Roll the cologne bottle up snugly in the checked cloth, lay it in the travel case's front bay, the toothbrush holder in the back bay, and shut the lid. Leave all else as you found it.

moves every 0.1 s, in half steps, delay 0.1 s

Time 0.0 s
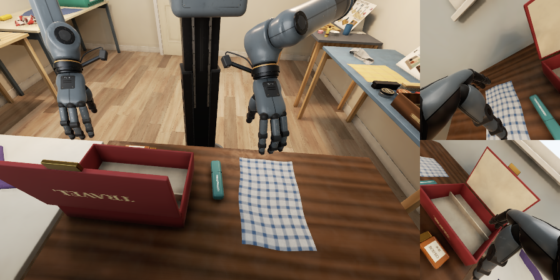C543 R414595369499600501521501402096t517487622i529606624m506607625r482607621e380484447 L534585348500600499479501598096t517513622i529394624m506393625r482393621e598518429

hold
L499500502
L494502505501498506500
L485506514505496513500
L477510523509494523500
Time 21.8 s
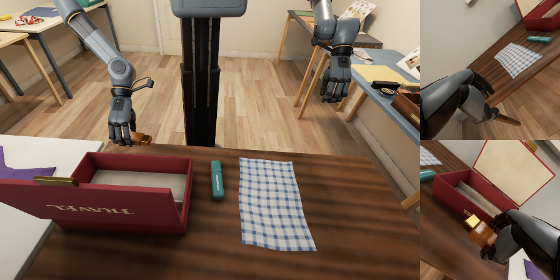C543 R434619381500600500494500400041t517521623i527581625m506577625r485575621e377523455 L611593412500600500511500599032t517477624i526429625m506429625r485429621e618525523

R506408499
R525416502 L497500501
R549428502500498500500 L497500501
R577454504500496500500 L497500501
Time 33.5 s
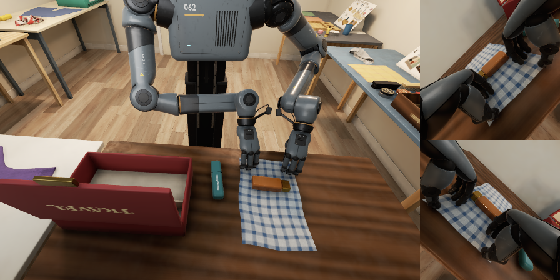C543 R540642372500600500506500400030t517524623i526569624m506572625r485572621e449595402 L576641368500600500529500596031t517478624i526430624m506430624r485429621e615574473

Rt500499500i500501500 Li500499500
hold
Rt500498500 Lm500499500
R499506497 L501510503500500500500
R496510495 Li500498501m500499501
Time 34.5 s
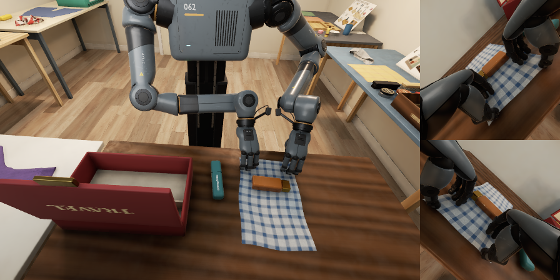C543 R540643372501600500506500400032t517522623i526571624m506570624r485572621e448595402 L576641368500600499529501596032t517477623i526429625m506429625r485429621e615574473

R499512494t499504500i500496500m500496500r500495500 L501510498500500500500t500495500i499505500m500505500r500505500
R498512492501500503500t500505500i500496500r500495500 L501510496i499506500m500505500r500505500
R498512489i500496500m500496500r500495500 L500510493i499506500m500505500r500505500
R498512489t500506500i500496500m500496500r500495500 L500510490t501494500i499506500m500505500r500505500
R499512487i500496500m500496500r500495500 L498510492t501494500i499507500m500505500r500505500
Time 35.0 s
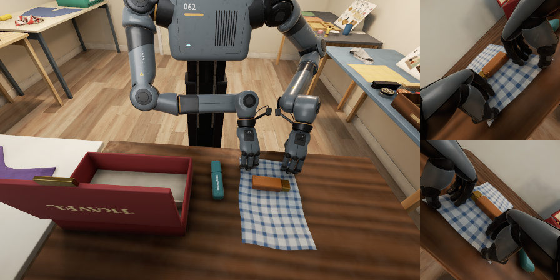C543 R540643371500600501506501400028t517522624i525567625m506566624r486566621e449594402 L575641368500600499529501596025t516476624i525434625m506434625r486434621e615575472

R499512487t500508499i500495500m500496500r500495500 L500510493t501494500i499507500m500505500r500505500
R499512487t501509499i500495500m500496500r500495500 L500512493t501492500i499507500m500505500r500505500
R499512487i500495500m500496500r500495500 L500512493t500492499i499508499m500506499r500506500
R498512489i500495500m500496500r500495500 L500512493t500491499i499508499m500506500r501506500
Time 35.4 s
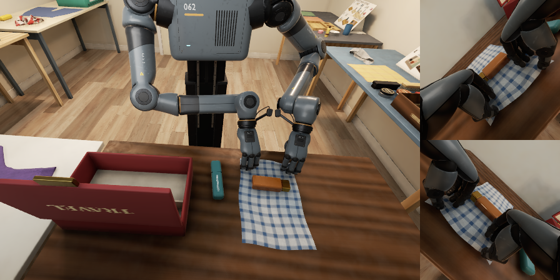C543 R541643370500600502506502400023t516523624i525562625m506562624r486561621e449594401 L575641366500600499529501596016t516473624i525441625m506440625r486440621e615575471

R499512487t501507500i500495500m500496500r500495500 L500512490t501490499i499507499m500505500r501506500
R499512487t501507500i500495500m500496500r500495500 L500512490t501491499i500506499m500505500r501506500
R498512489t501508499i500495500m500496500r500494500 L500512493t501491499m500505500r501506500
Rt501511499i499495500m500496500r501494500e497496493 Lt501490499m500505500
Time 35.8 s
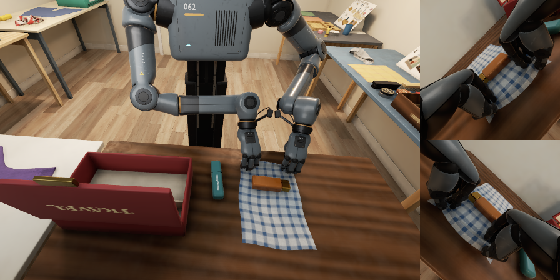C543 R541643369500600501506501400014t516526625i524556625m506556624r487554621e449594401 L574641365500600499529501596004t516469625i524450625m506447625r487448621e614576470

R498514492i499494499m500495500 Lt501490499m500504500
Rt501509499i500495499m500495500 Lt501490499
Rt501510499m500495500 Lt501489499
R497512491t501510499 L502510494t501488499
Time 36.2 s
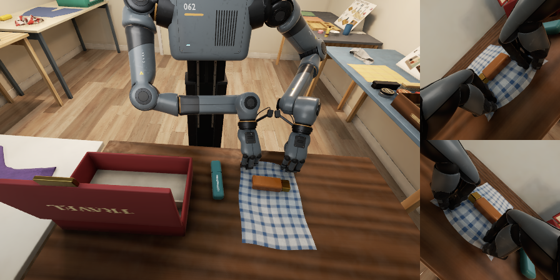C543 R541643369500600501506501400003t516531625i524549624m506551624r487548621e449593400 L574641365500600499529501596000t515466625i524453624m506452625r487452621e614576470

R496498488t501510499 L501498491t502486496i500504499m500502499
R496482485t501511499 L501480488t503479493i499508497m500505498
R498462484t501508498i500498499m500498499 L500462483t504476490i499512495m500507496
R497454486t502516495i499492497m500495498 L497454486m500507496
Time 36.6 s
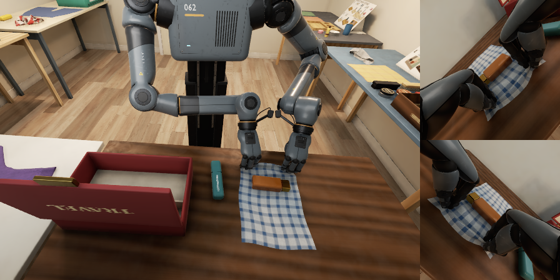C543 R540641367500600501506501400000t516536625i524550625m506549625r487548621e449593399 L574639363500600499529501596000t516459625i524452624m506452625r487452621e615576469

R498468492t503523491i499487495m500492496 L496466492
R499488497t503525490i499486494 L499488497
hold
L503502499t502499499i500497500m500497499r500497500
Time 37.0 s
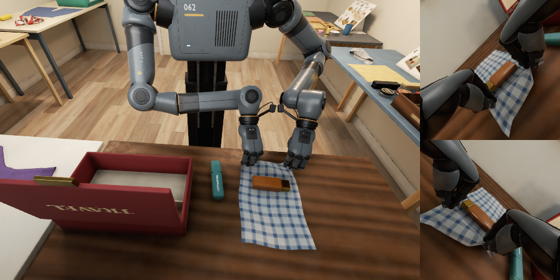C543 R540634365500600501506501400000t516537625i524549625m506549625r487548621e449592398 L574632361500600499529501596000t515458624i524452624m506452625r487452621e617574467

hold
L499500502
L497500501t502495499i500501500m500500499
Lt501495499m500501500
